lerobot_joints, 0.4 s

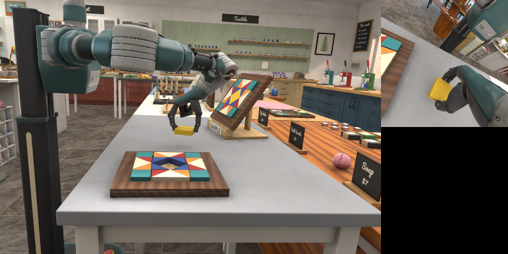R joints 89 47 -94 93 122 -101 -114, 443 -171 67, 0 0 -100, -95 32 0, 54, tips 15 12 124, 23 81 125, 6 81 125, -10 40 59, -21 40 54. Torso joints 657. Base. Camera 387 -1028 261, 8 97 -22, 100 -7 5
{"j1.pos": 89.1, "j2.pos": 47.3, "j3.pos": -94.3, "j4.pos": 92.8, "j5.pos": 122.5, "j6.pos": -100.9, "j7.pos": -114.1, "grip.pos": 56, "thumb_x.pos": 14.8, "thumb_y.pos": 12.3, "thumb_z.pos": 124.5, "index_x.pos": 23.4, "index_y.pos": 80.7, "index_z.pos": 125.2, "middle_x.pos": 6.1, "middle_y.pos": 81.1, "middle_z.pos": 125.3, "ring_x.pos": -9.9, "ring_y.pos": 40.4, "ring_z.pos": 58.7, "little_x.pos": -21.3, "little_y.pos": 39.5, "little_z.pos": 53.9, "t1.pos": 656.9, "forward.pos": 0.0, "left.pos": 0.0, "turn_left.pos": 0.0}

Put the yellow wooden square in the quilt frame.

{"j1.pos": 89.8, "j2.pos": 64.3, "j3.pos": -95.0, "j4.pos": 93.8, "j5.pos": 121.7, "j6.pos": -102.8, "j7.pos": -117.1, "grip.pos": 40, "thumb_x.pos": 15.8, "thumb_y.pos": 29.7, "thumb_z.pos": 122.3, "index_x.pos": 22.6, "index_y.pos": 70.7, "index_z.pos": 124.3, "middle_x.pos": 6.1, "middle_y.pos": 72.2, "middle_z.pos": 124.1, "ring_x.pos": -9.9, "ring_y.pos": 41.7, "ring_z.pos": 55.8, "little_x.pos": -21.6, "little_y.pos": 41.3, "little_z.pos": 50.8, "t1.pos": 654.4, "forward.pos": 0.0, "left.pos": -0.1, "turn_left.pos": 0.0}
